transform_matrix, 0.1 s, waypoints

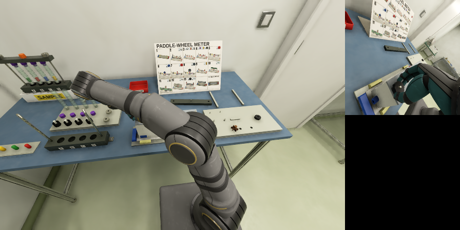R 390 250 138, 1 0 -100, 33 -94 0, 22, tips 9 22 104, 21 56 105, 5 57 105. Base. Head -7 47. Camera 18 150 529, 68 -8 -73, -12 -99 0
matrix: 0.943 0.333 0.005 0.390 0.333 -0.943 0.001 0.250 0.005 0.001 -1.000 0.138; gripper: 0.022; thumb: 0.009 0.022 0.104; index: 0.021 0.056 0.105; middle: 0.005 0.057 0.105
base: 0.000 0.000 0.000
head: -0.119 0.822

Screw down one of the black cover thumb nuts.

matrix: 0.944 0.331 0.003 0.390 0.331 -0.944 0.001 0.250 0.003 0.000 -1.000 0.138; gripper: 0.025; thumb: 0.008 0.020 0.104; index: 0.021 0.057 0.105; middle: 0.005 0.059 0.105
head: -0.109 0.823
